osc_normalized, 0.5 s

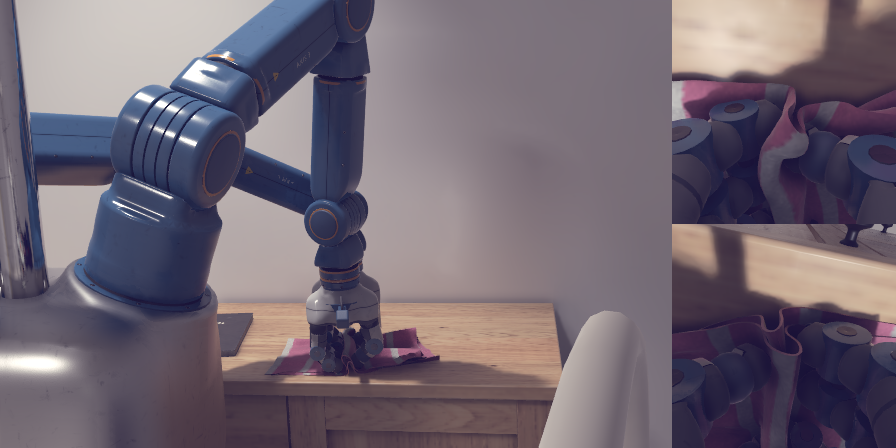R 384 -282 20, 8 -1 -100, -13 99 -2, 12, tips 0 -18 113, 15 15 114, -15 18 115. L 465 -273 18, 4 -1 -100, 13 -99 2, 0, tips 0 10 110, 15 -9 113, -15 -8 112. Camera -969 -538 496, 96 19 -19, 18 -98 -5

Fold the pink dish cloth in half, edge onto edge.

[0.001, 0.003, -0.005, 0.000, 0.000, 0.000, 0.63, 0.000, -0.007, 0.005, 0.000, 0.010, 0.005, 0.000, 0.011, 0.004, 0.002, 0.000, 0.013, -0.005, 0.008, 0.002, 0.69, 0.000, 0.137, 0.079, 0.002, -0.128, 0.061, -0.001, -0.125, 0.060]
